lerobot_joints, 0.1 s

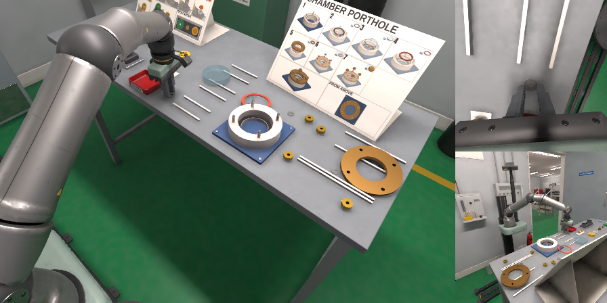R joints -19 57 18 60 -16 66 -69, 640 317 19, 1 1 -100, -97 -26 -1, 20. Torso joints 505. Base. Camera 174 -328 621, 50 41 -76, 66 -75 2
{"j1.pos": -19.2, "j2.pos": 56.6, "j3.pos": 17.9, "j4.pos": 59.5, "j5.pos": -16.2, "j6.pos": 65.6, "j7.pos": -69.0, "grip.pos": 18, "t1.pos": 504.9, "forward.pos": 0.0, "left.pos": 0.0, "turn_left.pos": 0.0}

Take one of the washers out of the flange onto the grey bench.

{"j1.pos": -19.2, "j2.pos": 56.9, "j3.pos": 17.9, "j4.pos": 59.7, "j5.pos": -16.3, "j6.pos": 65.1, "j7.pos": -69.0, "grip.pos": 16, "t1.pos": 504.9, "forward.pos": 0.0, "left.pos": 0.0, "turn_left.pos": 0.0}
